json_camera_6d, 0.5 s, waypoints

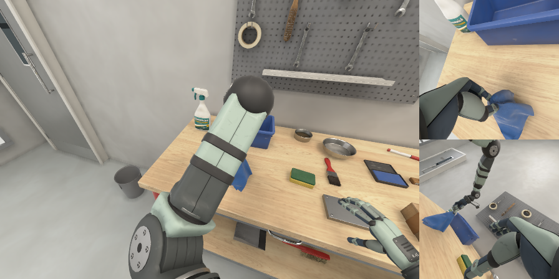R 358 212 416, -20 7 98, -18 -98 3, 81, tips 13 -10 103, 18 89 104, 3 90 105, -11 90 102. L 121 49 713, 35 91 24, 60 -2 -80, 0, tips 12 -33 103, 14 -46 104, 5 -37 52, -8 -36 47. Camera 584, 0 -80 -60
{"right": {"position": [0.358, 0.212, 0.416], "rotation": [-0.964, 0.167, -0.208, -0.178, -0.983, 0.035], "gripper": 0.081, "thumb": [0.013, -0.010, 0.103], "index": [0.018, 0.089, 0.104], "middle": [0.003, 0.090, 0.105], "ring": [-0.011, 0.090, 0.102]}, "left": {"position": [0.121, 0.049, 0.713], "rotation": [0.720, -0.425, 0.549, 0.600, -0.016, -0.800], "gripper": 0.000, "thumb": [0.012, -0.033, 0.103], "index": [0.014, -0.046, 0.104], "middle": [0.005, -0.037, 0.052], "ring": [-0.008, -0.036, 0.047]}}

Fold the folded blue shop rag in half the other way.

{"right": {"position": [0.357, 0.212, 0.416], "rotation": [-0.964, 0.167, -0.208, -0.178, -0.984, 0.034], "gripper": 0.081, "thumb": [0.013, -0.010, 0.103], "index": [0.018, 0.089, 0.104], "middle": [0.003, 0.090, 0.105], "ring": [-0.011, 0.090, 0.102]}, "left": {"position": [0.118, 0.053, 0.736], "rotation": [0.759, -0.401, 0.514, 0.556, -0.013, -0.831], "gripper": 0.000, "thumb": [0.014, -0.042, 0.100], "index": [0.015, -0.036, 0.100], "middle": [0.005, -0.038, 0.052], "ring": [-0.008, -0.035, 0.047]}}
